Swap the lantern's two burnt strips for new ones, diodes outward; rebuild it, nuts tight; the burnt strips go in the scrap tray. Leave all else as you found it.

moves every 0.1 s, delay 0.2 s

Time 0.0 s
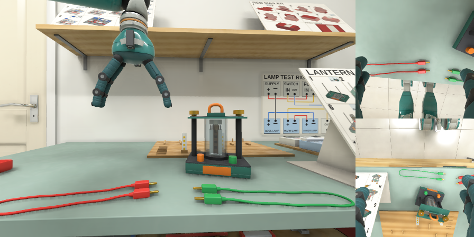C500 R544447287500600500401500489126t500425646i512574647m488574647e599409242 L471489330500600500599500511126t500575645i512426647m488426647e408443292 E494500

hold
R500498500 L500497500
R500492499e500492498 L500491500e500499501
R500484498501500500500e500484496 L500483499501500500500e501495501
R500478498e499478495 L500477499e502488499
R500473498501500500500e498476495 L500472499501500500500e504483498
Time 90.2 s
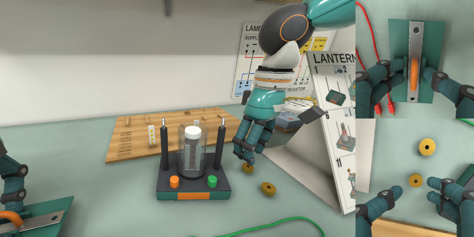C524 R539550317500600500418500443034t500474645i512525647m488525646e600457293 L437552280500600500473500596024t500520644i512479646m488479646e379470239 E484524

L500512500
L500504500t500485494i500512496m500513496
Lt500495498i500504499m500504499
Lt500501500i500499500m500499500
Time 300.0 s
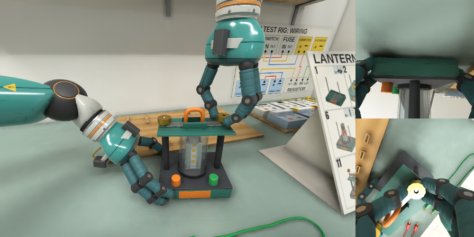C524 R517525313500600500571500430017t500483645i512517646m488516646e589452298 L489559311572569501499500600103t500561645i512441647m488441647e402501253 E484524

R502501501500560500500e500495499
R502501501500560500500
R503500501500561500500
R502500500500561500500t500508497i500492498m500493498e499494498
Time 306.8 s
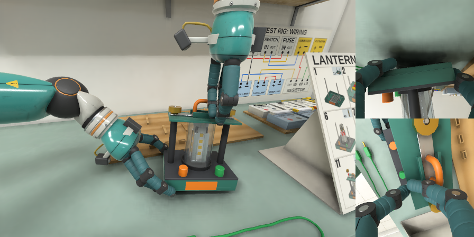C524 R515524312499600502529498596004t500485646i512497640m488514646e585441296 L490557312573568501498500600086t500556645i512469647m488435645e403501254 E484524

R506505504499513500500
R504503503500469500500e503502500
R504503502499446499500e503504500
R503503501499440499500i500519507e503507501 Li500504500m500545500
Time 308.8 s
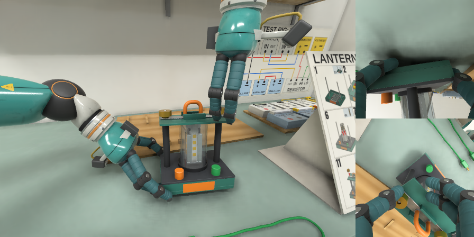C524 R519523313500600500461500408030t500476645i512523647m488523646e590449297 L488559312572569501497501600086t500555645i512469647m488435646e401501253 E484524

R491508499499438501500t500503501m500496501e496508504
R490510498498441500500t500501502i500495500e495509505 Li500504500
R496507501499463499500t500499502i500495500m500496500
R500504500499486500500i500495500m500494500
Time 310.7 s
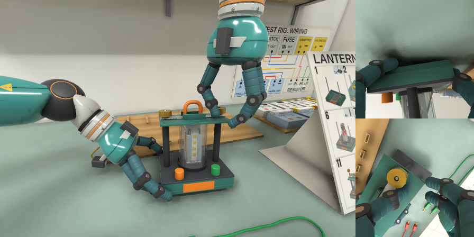C524 R518525313499600501573501432023t500482644i512523647m488522647e590452298 L488558312572570503497499600086t500555645i512469647m488435646e401501253 E484524

Rt500501501i500495500m500495500
Ri500497499m500497499
Rt500506498i500493498m500494498
Rt500500501i500497499m500498499
Rt500505499i500493498m500496499 Lm500547499
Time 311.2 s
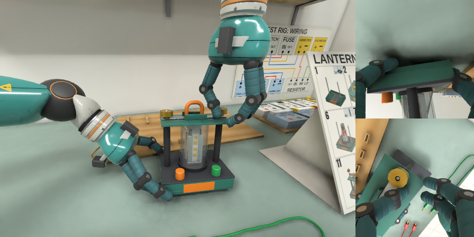C524 R518525313499600501574501432017t500484645i512520647m488515647e591452297 L488558312572570503497498600086t500555645i512469647m488435646e401501253 E484524

Rt500509497i500490497m500494498
Rt500494501i500501500m500508501
Rt500491501i500503500m500512502
Rm500512502
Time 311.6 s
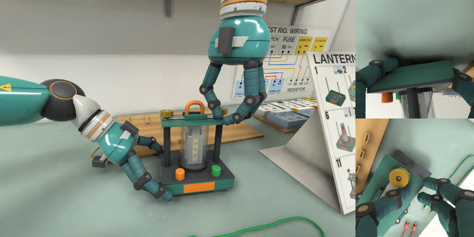C524 R518525313499600501574501432011t500486645i512519647m488510645e591452297 L488558312572570503497498600086t500555645i512469647m488435646e401501253 E484524

hold
hold
Ri500501500
R502504502
R504504503
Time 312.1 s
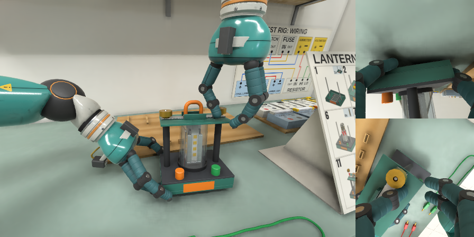C524 R518525313499600501574501432023t500482644i512522647m488522647e591452297 L488558312572569503497499600086t500555645i512469646m488435646e401501253 E484524

R505504504t500501502i500495500m500495500
R505504504m500494500
Rt500502502i500494500
Rt500499500i500499499m500498499
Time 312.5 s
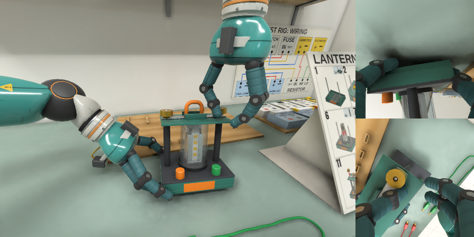C524 R519525313499600501574501433020t500483644i512520647m488520647e591452297 L488558312572569503497499600086t500555645i512469647m488435646e401501253 E484524

R504504503t500504499i500495498m500496498
Rt500500501i500496500m500498500
Rt500503499i500497499m500497499 Lm500548498
Rt500507498i500492498m500495499
R504504503t500512495i500489496m500491497
hold
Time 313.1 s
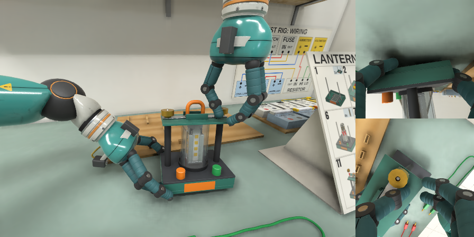C524 R519525313499600501574501433014t500485645i512518647m488514646e591452297 L488558312572569503497498600086t500555645i512469647m488435646e401501253 E484524

hold
Rt500491504i500502502m500506503
Ri500504502
hold
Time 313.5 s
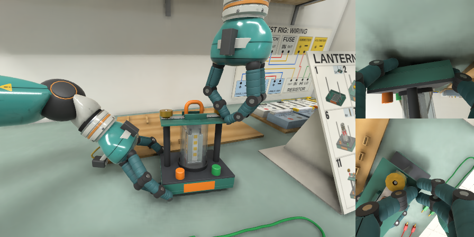C524 R519525313500600500574500432000t500496640i512510644m488508644e591453297 L488558312572569503497499600086t500555645i512469646m488435646e401501253 E484524

R501499502
R501496502m500501500
R500489501t500493503
R500482501500503500500t500491502i500504500m500504500
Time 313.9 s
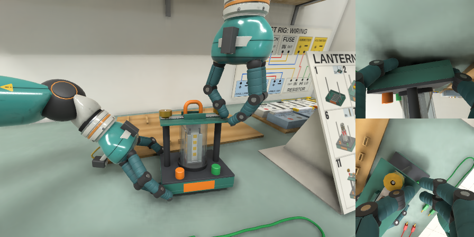C524 R520524313500600500573500432007t500490643i512514646m488514647e592452297 L488558312572569502497500600086t500555645i512469646m488435646e401501253 E484524

R500482503499514500500t500485501i500510500m500510500
R500486505498527500500t500484500
R499490507498539499500t500492500e494491500
R499491508498547499500t500499500m500504500e494490500
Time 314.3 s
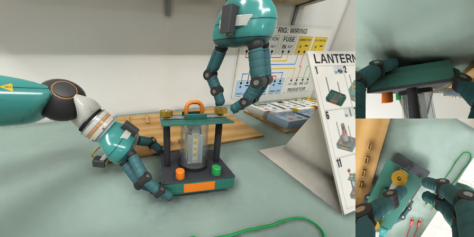C524 R520518314500600499563500423025t500477646i512520646m488520647e592450296 L488558312572569503497499600086t500555645i512469647m488435646e401501253 E484524

R499492508498551499500i500502500e495492500
R499493507497551498500e495494500
R499496506497551498500e494495501
R499499505497552497500e494496501
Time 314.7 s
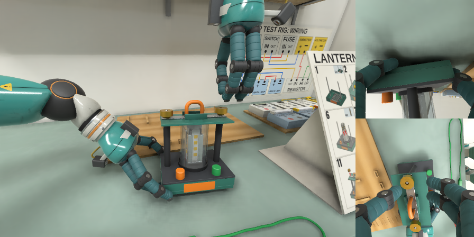C524 R519514317500600496498496400034t500473646i512525646m488525647e590446296 L488558312572569503497499600086t500555645i512469646m488435646e401501253 E484524

R499502504497552496500e494497501
R499500505497552496500e495495500
R500502505497551496500e495496501 Li500506499m500549498
R499503504497551495500e495497501
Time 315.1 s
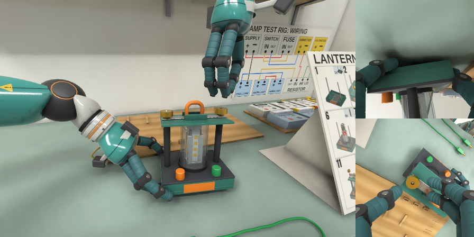C524 R518513319500600492429494430034t500474646i512525646m488525647e587445296 L488559312572570503497498600086t500555645i512469647m488435646e401501253 E484524

R499501504497552494500e494496501
R500500504497551494500e494494500
R500502504497551493500e494495500
R500501504498549493500e494495500
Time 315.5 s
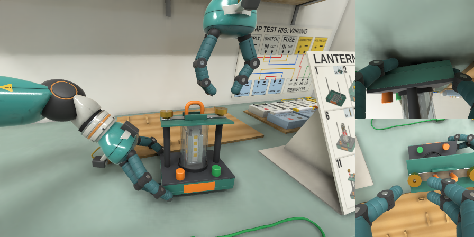C524 R518514321500599487400500500034t500474646i512525646m488525647e585443296 L488558312572569503497499600086t500555645i512469646m488435646e401501253 E484524

R500501503498541494500e495496500
R500501502498529496500
R500500501499516498500
hold
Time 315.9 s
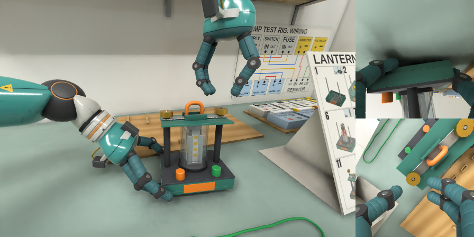C524 R518515323500599484421509560034t500474646i512525646m488525647e582441297 L488559312572569503497499600086t500555645i512469646m488435646e401501253 E484524

hold
R501508497t500501500i500499500m500499500
R502516494501499500500
R503518494
